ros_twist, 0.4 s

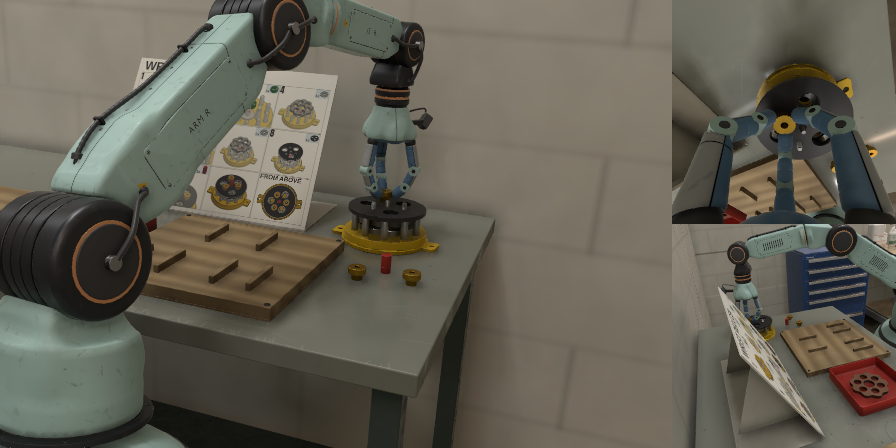R 513 -360 86, 0 0 -100, -98 -17 0, 22, tips 0 -19 146, 18 8 146, -15 11 146. Base. Camera -703 -244 409, 95 -3 -31, -1 -100 6

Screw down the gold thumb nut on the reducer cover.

twist: {linear: {x: 0.000, y: 0.000, z: 0.000}, angular: {x: 0.00, y: 0.00, z: 0.00}}
gripper: {position: 0.029}
thumb: {thumb_x: 0.000, thumb_y: -0.031, thumb_z: 0.010}
index: {index_x: 0.046, index_y: 0.008, index_z: 0.015}
middle: {middle_x: -0.028, middle_y: 0.024, middle_z: 0.013}
cmd_vel: {linear: {x: 0.000, y: 0.000}, angular: {z: 0.000}}
